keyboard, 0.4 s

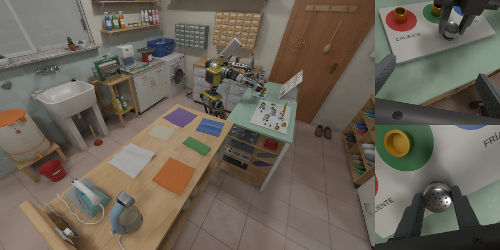R 912 904 1877, 1 100 0, -77 0 -63, 37. L 872 845 2015, 34 63 -70, -90 0 -43, 110. Base. Camera 1797, 0 63 78, 100 -1 0

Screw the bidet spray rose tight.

R> e35 x5
